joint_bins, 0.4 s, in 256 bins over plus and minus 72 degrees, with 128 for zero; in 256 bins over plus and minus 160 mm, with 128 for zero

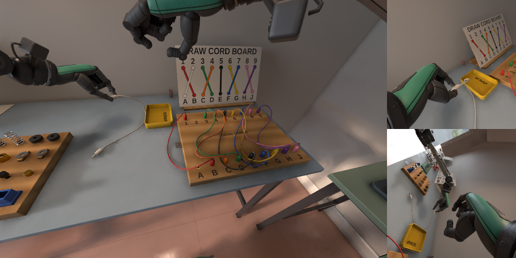R joints 127 54 -77 117 105 -46 -25, 500 -10 1101, 55 28 -79, -1 95 32, 13, tips 17 27 106, 17 68 108, 6 43 74, -10 40 66, -21 39 60. L joints 97 61 -71 97 95 -44 20, 646 165 940, 10 -48 -87, -92 30 -27, 1, tips 15 -35 125, 16 -57 126, 6 -45 63, -10 -42 56, -22 -41 51. Torso joints 130. Base. Camera 213 -18 1167, 71 -18 -68, -19 -98 6

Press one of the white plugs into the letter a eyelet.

127 127 128 127 127 129 127 36 128 128 128 128 128 128 128 128 128 128 128 128 128 128 128 112 125 147 134 165 139 96 0 128 128 128 128 128 128 128 128 128 128 128 128 128 128 128 128 128 128 128
